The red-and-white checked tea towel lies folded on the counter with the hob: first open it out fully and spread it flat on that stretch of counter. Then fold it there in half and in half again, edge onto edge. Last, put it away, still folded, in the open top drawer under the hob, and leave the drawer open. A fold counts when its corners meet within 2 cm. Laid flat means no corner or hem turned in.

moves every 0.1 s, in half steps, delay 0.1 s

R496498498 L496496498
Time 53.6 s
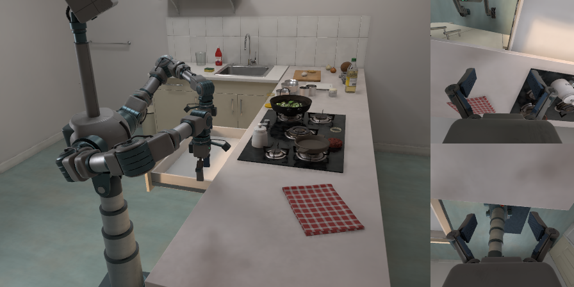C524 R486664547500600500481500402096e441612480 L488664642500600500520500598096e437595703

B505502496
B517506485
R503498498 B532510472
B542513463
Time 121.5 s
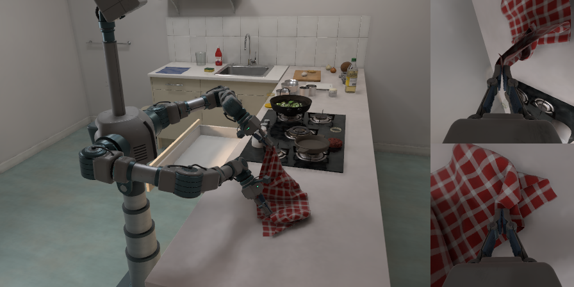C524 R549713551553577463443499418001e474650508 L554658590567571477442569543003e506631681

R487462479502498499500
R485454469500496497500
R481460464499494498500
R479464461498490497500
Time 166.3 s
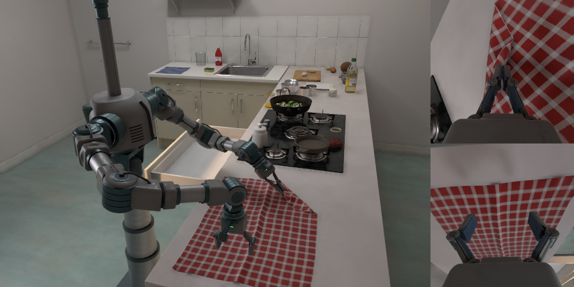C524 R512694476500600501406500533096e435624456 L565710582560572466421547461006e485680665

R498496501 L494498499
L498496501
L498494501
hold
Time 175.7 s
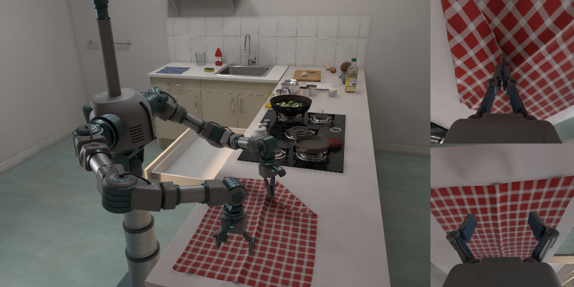C524 R512694475500600501406500533096e434624456 L557706578508599486410501457002e501667646

L544450522501500492500
L555454527502500486500
L564458530501500482500
L568466535501502482500
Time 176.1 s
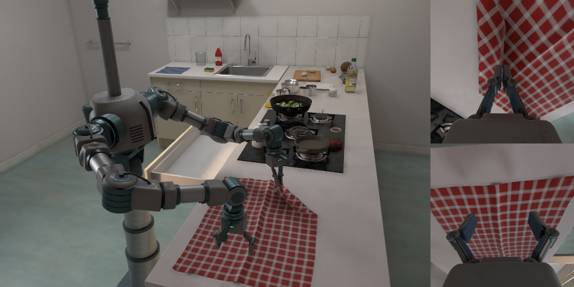C524 R512694475500600501406500533096e434624456 L569696583516598487410509457002e505661646

L572476537502502479500
L574490537502502479500
L573508535501502477500
L569524533502500476500
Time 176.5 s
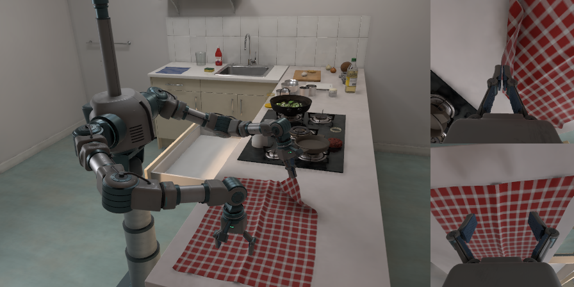C524 R512694475500600501406500533096e434624456 L586694590529595487412522459002e507656647

L565534531502500476500
L560540528502502476500
L548540522501502482500
L536536518501500487500
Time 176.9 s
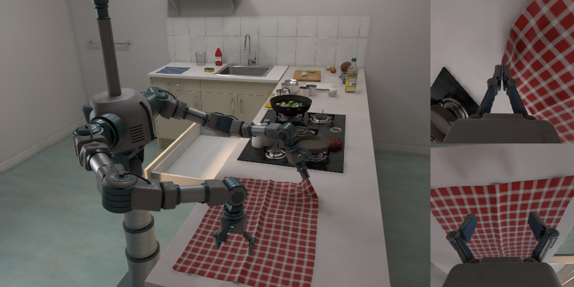C524 R512694475500600500406500533096e434624456 L598702596542590488415534460002e507657645

L529536513501500492500
L524536512500500493500
L512522506
L500506503500500497500
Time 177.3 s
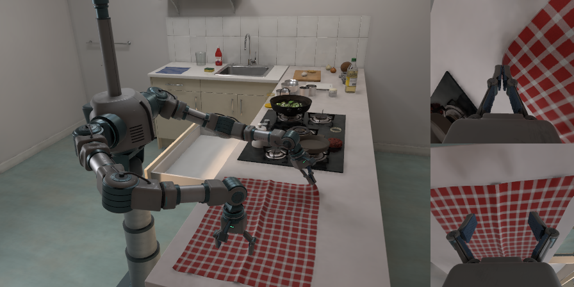C524 R512694475500600500406500533096e434624456 L605710598546588488417538460002e508656641

L496498501
hold
hold
L502504503
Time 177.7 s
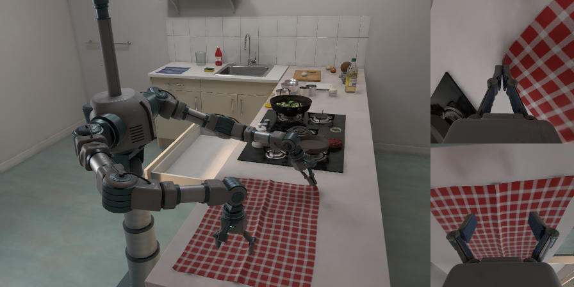C524 R512694475500600501406500533096e434624456 L605710598547588488417539460002e508656641

L508510507500500500516
L512506509
L514496509499500498529
L518490511
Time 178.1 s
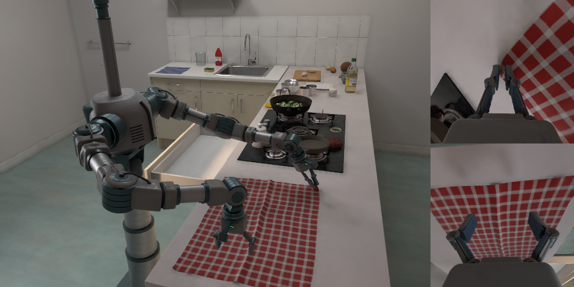C524 R512694475500600500406500533096e434624456 L608712599547588488417539460022e509654637

L515492514
L506492508
L498494504
hold
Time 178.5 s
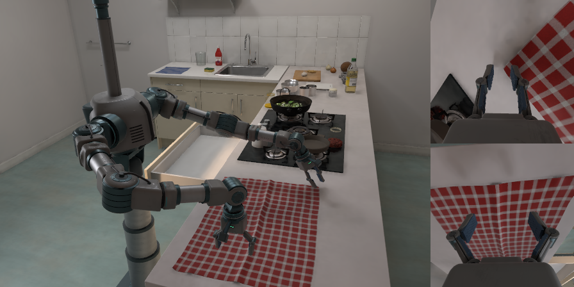C524 R512694475500600500406500533096e434624456 L612711601547587488417539460034e510650633

hold
hold
hold
L470466500500490510504
L445438496500482517506
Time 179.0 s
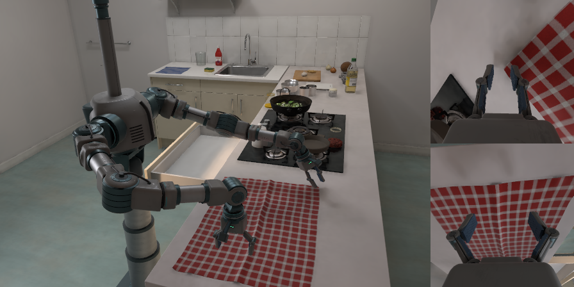C524 R512694475500600501406500533096e434624456 L610709601545589489417537457034e510651635

L427434499499482518500e492520546
L418450506499482518505
L410464509496476518500
L403474509491472519503
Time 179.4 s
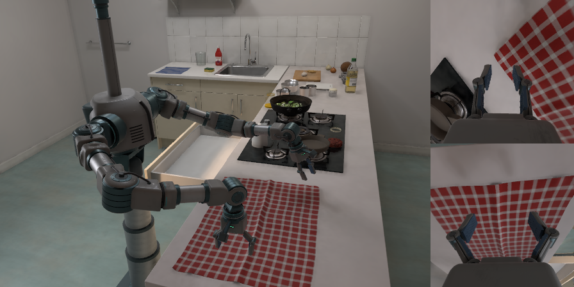C524 R512694475500600501406500533096e434624456 L596699601536593494420528447045e507657648

L397482511491470519500
L392486515493472518504
L390490516493474518500
L392494515493474518503e473518547
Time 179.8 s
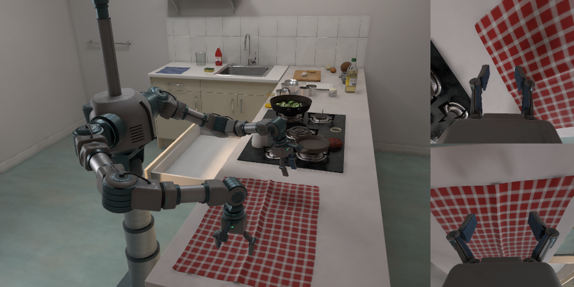C524 R512694475500600501406500533096e434624456 L571695604526597495432514428052e501664660

L392498515492474516500e476506555
L389500515492474516503e477498559
L390504516495478514500e478492558
L392510515498480511500e474498549
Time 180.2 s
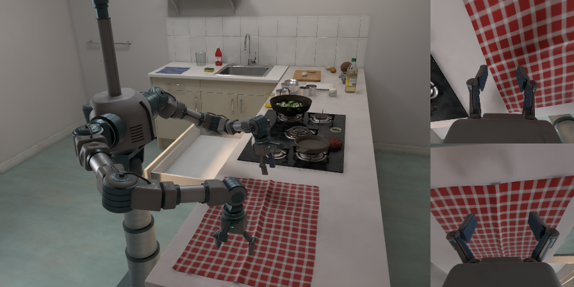C524 R512694476500600501406500533096e435624456 L551695607519598494444506417058e495664674

L392514515498482511500e473496547
L392516515498484511505e474492546
L392520515500484510500
L392522515500482510500
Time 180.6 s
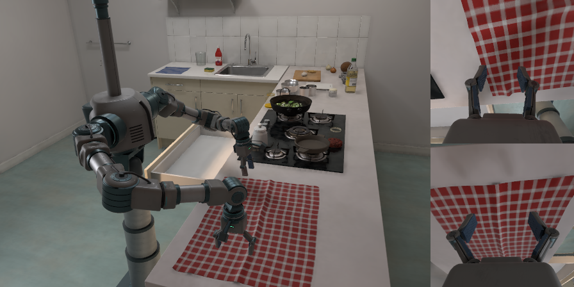C524 R512694476500600501406500533096e435624456 L528699610514599496455502411063e488664685

L393522514499482508500
L401520513499484508500
L437512509499490506500
L478502504501496504503
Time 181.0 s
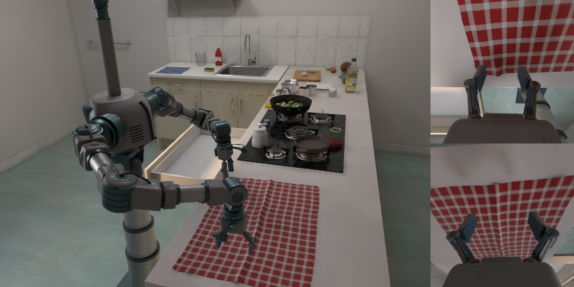C524 R512693476500600500406500533096e435624456 L506704614509599496467500406063e481666691

hold
L499498498
L497498500500500500500
hold
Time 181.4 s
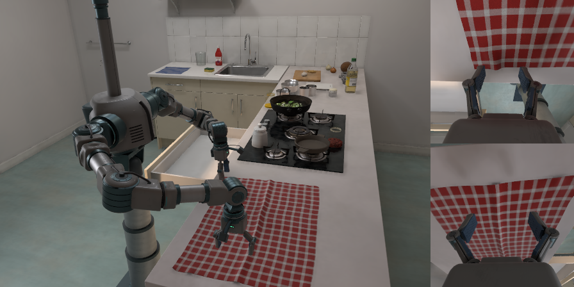C524 R512694476500600500406500533096e435624456 L506704613508600497467500406066e481666691

L497496502
hold
hold
hold
hold
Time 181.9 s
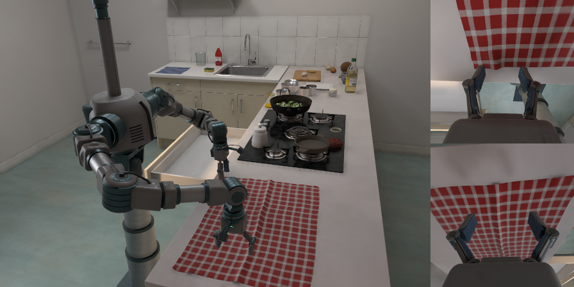C524 R512694476500600500406500533096e435624456 L506704614508600497467500406066e481666691

L505528511501500504486
L513554518504500509500
L512550516503500508500
L506530508
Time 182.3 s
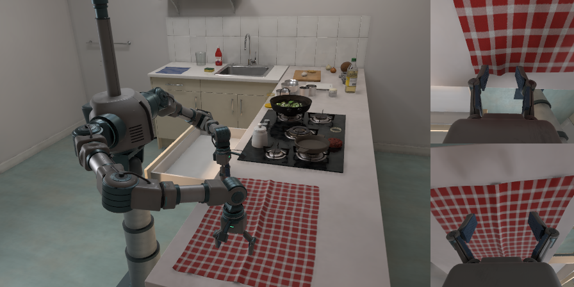C524 R512694476500600500406500533096e435624456 L509713616503600499467500406052e480667692

L498522504
L496520501
hold
L497506500
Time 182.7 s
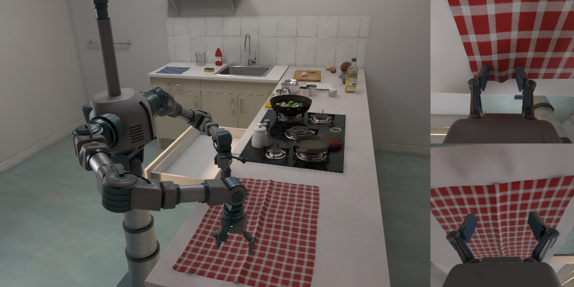C524 R512693476500600500406500533096e435624456 L508715617504600499467500406052e479667692

hold
hold
L500504503498500501504
L501504504498500501509
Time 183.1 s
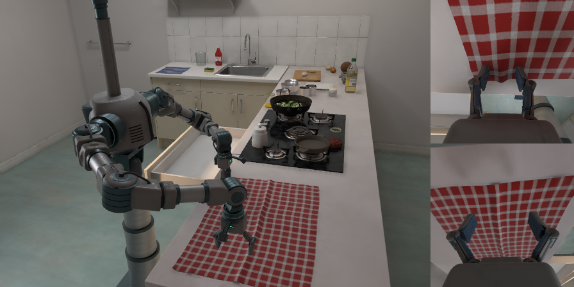C524 R512694475500600501406500533096e435624456 L508716617503600499467500406059e479667692

L501504504
L499502506499500498500
hold
hold
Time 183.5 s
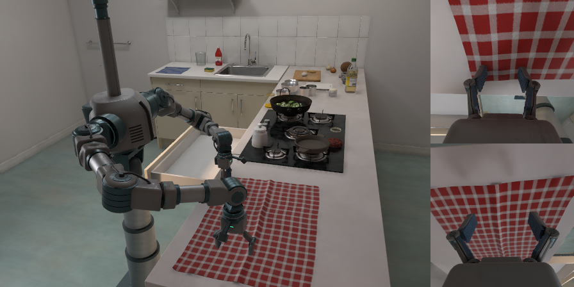C524 R512694475500600501406500533096e435624456 L509716617503600499467500406062e478667693

hold
L501474502500502500500
L504448502500506500500
L515444497500512500500
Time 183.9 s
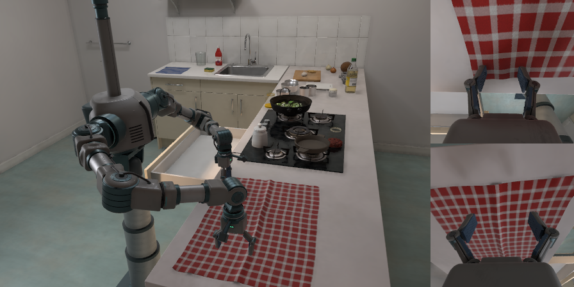C524 R512694476500600500406500533096e435624456 L509711617503600498465500406062e480665693

L522454493500516500505
L526466491501524502500
L524474492501532502507
L527480493503534500500
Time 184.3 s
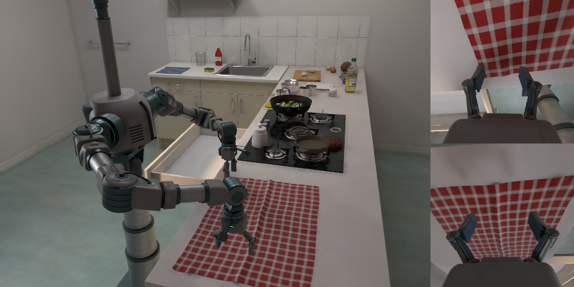C524 R512694476500600500406500533096e435624456 L515704616502600499449500414070e485663690

L530480493502536499503
L531478492500536500500
L533478491500536500503
L535480490501536502500
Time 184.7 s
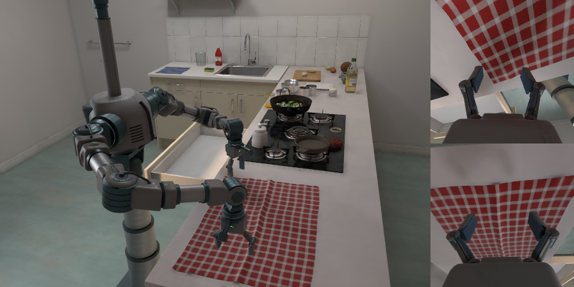C524 R512694476500600500406500533096e435624456 L522700614501600499428500431076e489661686

L535482490503534500503e528484477
L536482488502534499500e526482478
L536484488500536500503
L535486490500536500500
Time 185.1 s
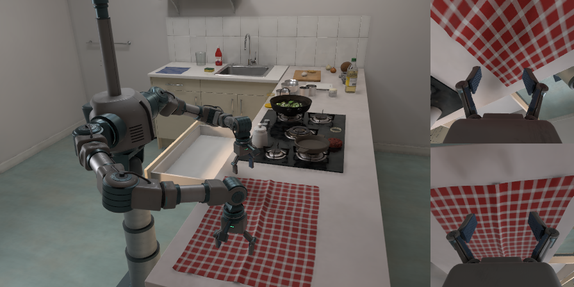C524 R512694476500600500406500533096e435624456 L531696611500600500410500455082e495657681

L533488491500534500500
L533488491500534500503
L535488490500536497505
L535490490500536497500
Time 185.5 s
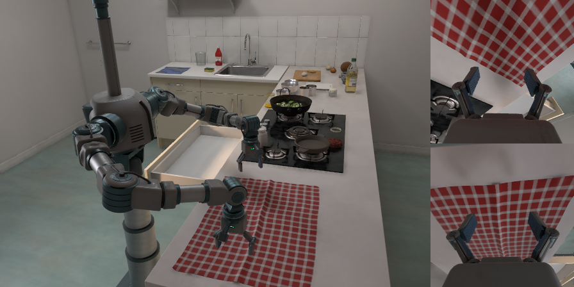C524 R512694476500600500406500533096e435624456 L539695608500600500402500481087e499655677

L532494489499536498503
L532494489499534498500
L532494489500534500503
L533494488502536499500
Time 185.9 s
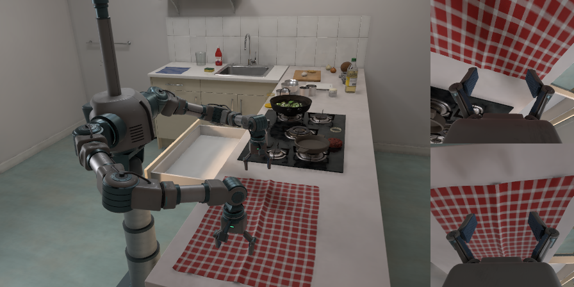C524 R512694476500600500406500533096e435624456 L546694606499600500400499504093e502653672

L535494490500536497500
L533494488499536498500
L530494490499532498500
L516496495500520497500
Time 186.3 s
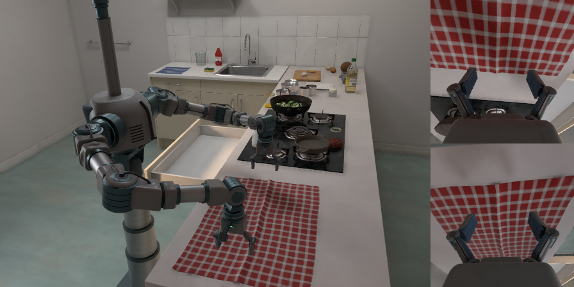C524 R512694476500600500406500533096e435624456 L554694603500600500405500532093e505650667

L504496499
L498496501
L497496502500500500503
hold
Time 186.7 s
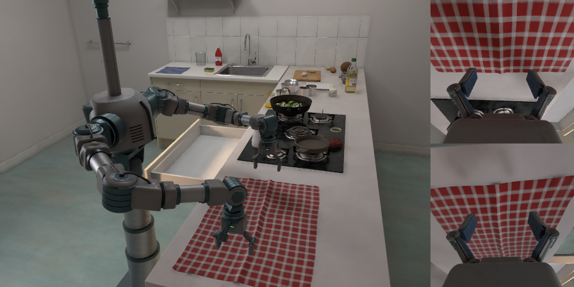C524 R512694476500600500406500533096e435624456 L554694603500600500406500533095e506650666

hold
R502530489500500500473 L505530521500498500473
R503562478500500500460 L512564541500498500460
R504574475498500501460 L514576547500500500460
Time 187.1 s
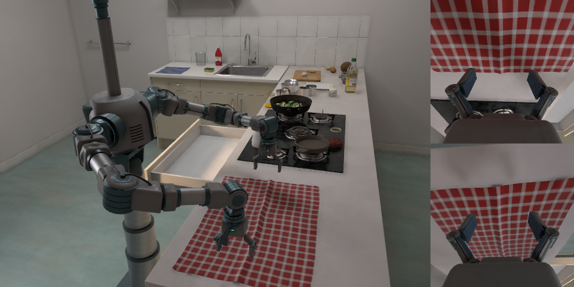C524 R513702472500600501406500533080e435627457 L556703608500600500405500532080e504652668

R505566479499500498460 L515568541499500498460
R502550486499500498469 L510550530499500498469
R498532491 L502534516
R498524497 L498524507
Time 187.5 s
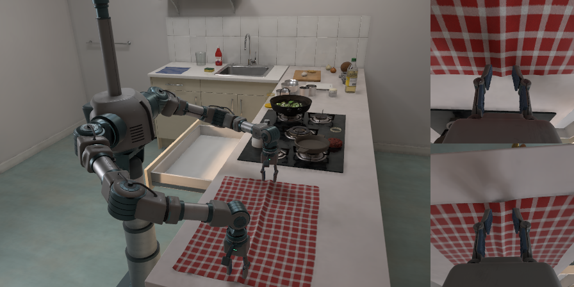C524 R514713469500600500406500533040e437633459 L558713614500600500405500533040e502655671

R498522501 L497522502
R498514501 L498514501
hold
hold
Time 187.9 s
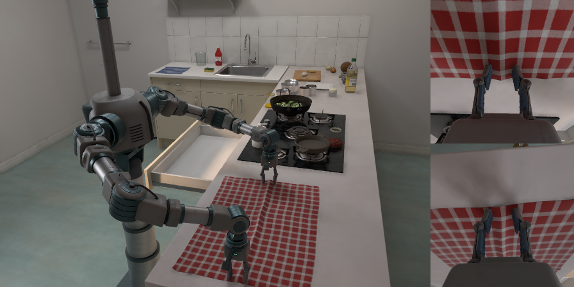C524 R514715469500600500406500533040e438634460 L558715614500600500405500533040e501656670

hold
R498504501500500500490 L499502498500500500490
R498502501500500500490 L499502498500500500490
R498502501500500500490 L497502500500500500490
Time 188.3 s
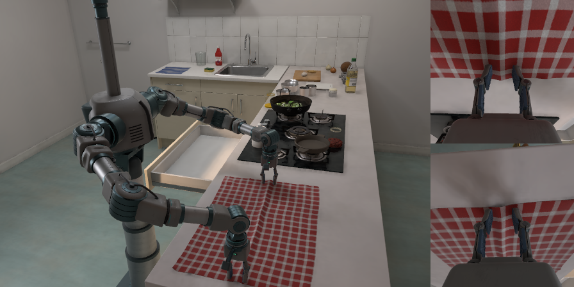C524 R514715470500600500406500533029e438634460 L558715614500600500405500533030e502656670

R497502500500500500490 L498502501500500500490
R497502500500500500490 L498502501499500498490
R498502501500500500490 L499504498499500498490
R498502501500500500491 L498504501500500500490
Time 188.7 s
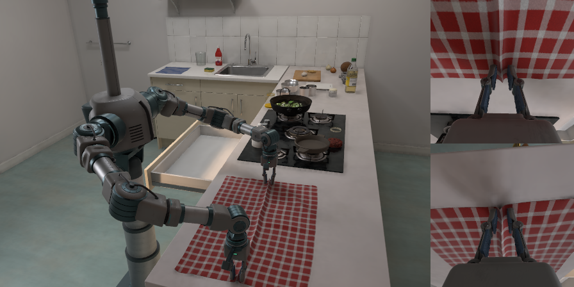C524 R514715470500600500406500533012e438634460 L558715614500600499405500533014e501656670

R497502500500500500494 L498502501500500500493
R497502500500500500495 L498502501500500500495
R497502502
L497502500
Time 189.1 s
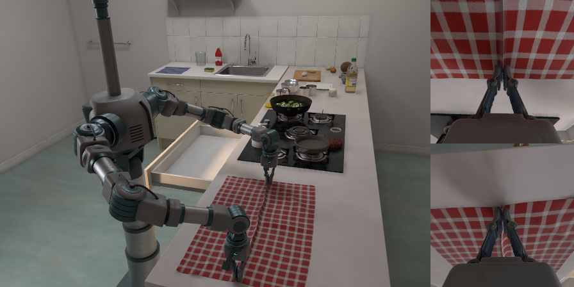C524 R514715470501600500406501533003e438634459 L558715614500600500405500533003e501656670

hold
hold
R497470502 L503470498500500497500
R496440501500500497500 L509440496499500496500
R497422500499500496500 L512424496
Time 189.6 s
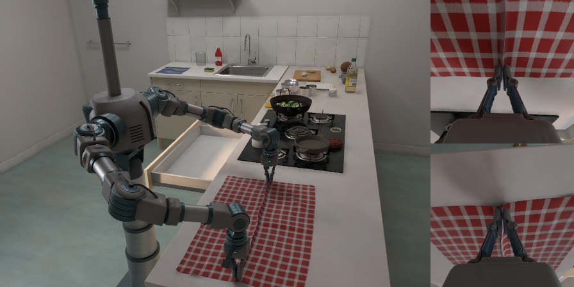C524 R514707470502600500406502533003e436632458 L560708613502600499406502533003e502654671

R496422501499500496500 L510422497498500497500
R500424500499500496500 L514424495499500496500
R505426496498500497500 L518426494499500496500e515480484
R515422494498500494500e506464501 L524422492498500494500
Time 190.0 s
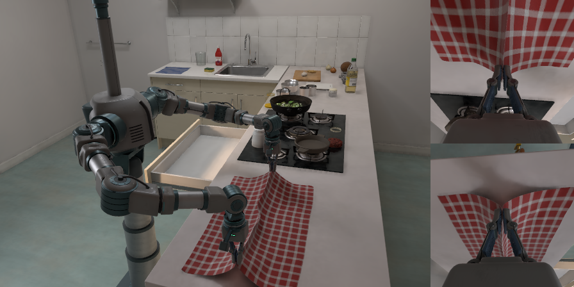C524 R515691469505600498406506533003e433625455 L564692612505600498406505533003e505648670

R521418492498500491500 L528416491496500491500
R527412490496500488500 L532410489495500486500
R532408489495500486500 L535408490497500485500
R536406488495500486500 L537408490497500485500
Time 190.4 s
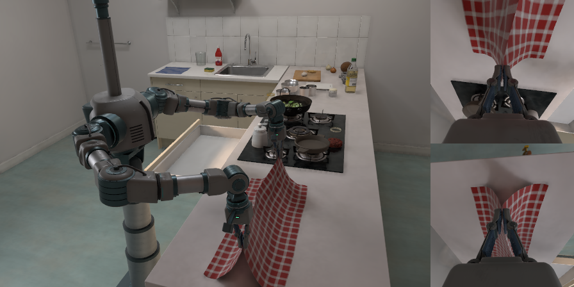C524 R521675467513599496407514533003e434617455 L571675609513599495406514532003e508641667

R539410486495500486500 L538410487495500486500
R542410486494500485500 L539408486495500486500
R538414487495500486500 L538414487497500485500
R520444493497500492500 L521444492497500490500
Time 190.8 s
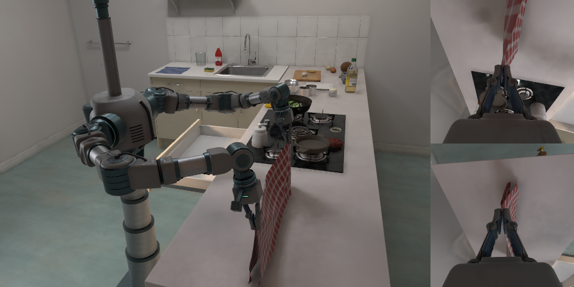C524 R530654464524597492409525532003e437610458 L580655606524597492409525532003e512632662

R504480499498500497500
hold
hold
hold
